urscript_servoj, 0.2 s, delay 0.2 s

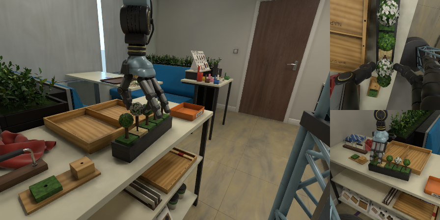R joints 48 60 3 124 35 -4 113, 393 -329 168, 0 0 -100, -97 25 0, 46, tips 0 -36 175, 30 106 171, 0 33 178, -30 106 171. Torso joints 852. Camera 175 214 364, 19 -92 -34, -97 -22 4
servoj([0.8331, 1.0408, 0.0537, 2.1619, 0.6183, -0.0749, 1.9715])
rq_move(178)
set_thumb([0.000, -0.036, 0.175])
set_index([0.030, 0.106, 0.171])
set_middle([0.000, 0.033, 0.178])
set_ring([-0.030, 0.106, 0.171])
set_torso([0.852])

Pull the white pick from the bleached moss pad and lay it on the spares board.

servoj([0.7072, 0.8453, -0.0413, 2.2562, 0.6737, 0.0529, 1.9872])
rq_move(203)
set_thumb([0.000, -0.025, 0.172])
set_index([0.030, 0.097, 0.176])
set_middle([0.000, 0.016, 0.173])
set_ring([-0.030, 0.097, 0.176])
